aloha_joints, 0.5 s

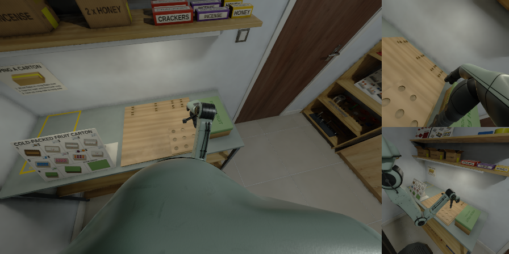R joints 23 11 124 18 -95 -20, 579 -122 224, 11 -1 -99, 99 9 10, 115, tips 19 -13 148, 30 121 151, 8 126 150, -13 48 80. Torso joints 682. Base. Head -12 57. Camera 98 -14 869, 53 -11 -84, -20 -98 0
[0.404, 0.199, 2.156, 0.322, -1.659, -0.357, 1.00, 0.019, -0.013, 0.148, 0.030, 0.121, 0.151, 0.008, 0.126, 0.150, -0.013, 0.048, 0.080, 0.682, 0.000, 0.000, 0.000, -0.203, 1.000]

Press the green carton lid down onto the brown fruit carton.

[0.239, 0.063, 2.327, 0.183, -1.619, -0.180, 1.00, 0.019, -0.013, 0.148, 0.030, 0.125, 0.149, 0.008, 0.126, 0.150, -0.013, 0.048, 0.079, 0.682, 0.000, 0.000, 0.000, -0.205, 0.999]
